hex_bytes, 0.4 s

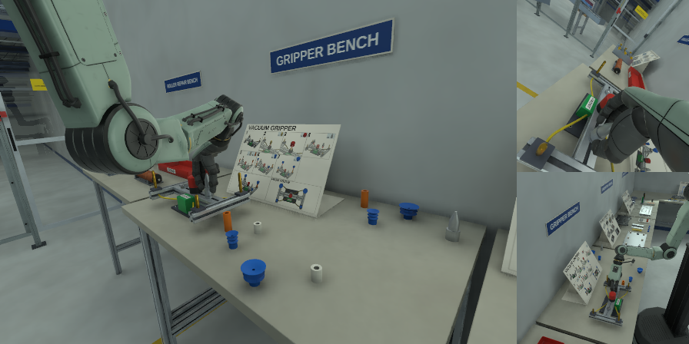R -178 242 771, 0 100 1, -64 0 76, 31, tips 19 31 148, 31 81 149, 8 81 150, -13 49 80. Base. Camera 1193, -2 26 97, 100 7 0

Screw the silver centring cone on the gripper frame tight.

8107FC80380D7F3182BAA800800800800800800800800800800800800800800800
